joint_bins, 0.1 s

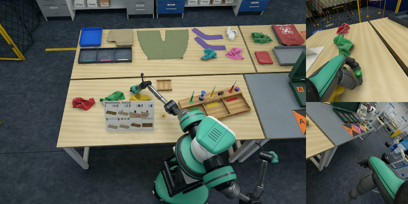R joints 50 37 -25 130 40 -114 45, 451 -168 256, 0 0 -100, 100 0 0, 96, tips 15 -12 123, 21 106 124, 4 106 125, -13 107 122, -28 104 102. L joints -9 48 121 42 140 59 -93, -237 860 21, 0 43 -90, 100 1 0, 23, tips 15 -29 124, 24 -66 125, 7 -67 126, -10 -40 66, -21 -39 60. Torso joints 259. Base. Camera -443 -362 1725, 17 51 -84, 95 -31 0

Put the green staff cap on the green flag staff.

128 128 128 128 128 128 128 255 128 128 128 128 128 128 128 128 128 128 128 128 128 128 128 128 128 128 128 128 128 128 38 129 120 126 127 132 127 127 133 126 128 128 127 128 128 128 128 128 128 128
